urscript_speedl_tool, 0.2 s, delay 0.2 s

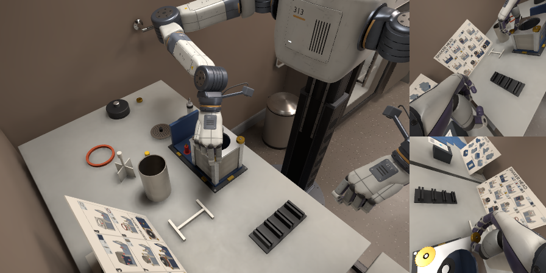R 9 648 557, 0 100 0, -7 0 -100, 18, tips 13 29 124, 24 62 125, 7 63 126, -10 43 56, -22 42 51. L 315 580 358, 0 100 0, 97 0 25, 20, tips 17 -23 106, 17 -72 108, 6 -44 74, -10 -40 66, -22 -39 59. Base. Camera 1678, -2 71 70, 100 3 0

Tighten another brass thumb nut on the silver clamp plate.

speedl(in_tool([-0.002, 0.003, 0.000, 0.00, 0.00, 2.00]), a=5) # right
rq_move(246) # right
set_thumb([0.006, 0.000, -0.002]) # right
set_index([0.000, 0.000, 0.000]) # right
set_middle([0.000, 0.000, 0.000]) # right
set_ring([0.000, 0.000, 0.000]) # right
set_little([0.000, 0.000, 0.000]) # right
speedl(in_tool([0.000, 0.000, 0.000, 0.00, 0.00, 0.00]), a=5) # left
rq_move(202) # left
set_thumb([0.000, 0.000, 0.000]) # left
set_index([0.000, 0.000, 0.000]) # left
set_middle([0.000, 0.000, 0.000]) # left
set_ring([0.000, 0.000, 0.000]) # left
set_little([0.000, 0.000, 0.000]) # left
set_base([0.000, 0.000, 0.00])
